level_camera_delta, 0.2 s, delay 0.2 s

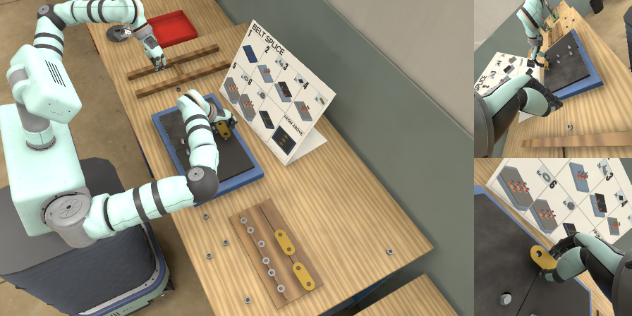R -45 971 767, 1 100 0, 91 -1 41, 29, tips 13 18 105, 18 60 105, 4 60 105. L -276 884 965, -1 100 0, -78 -1 63, 0, tips 11 -40 102, 18 -37 104, 3 -41 105. Base. Camera 1887, 0 83 55, 100 0 0

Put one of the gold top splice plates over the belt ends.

R500505499500500500485t501512498i499493498m500496499 Lt504493497i499504498m501504498 B500500500
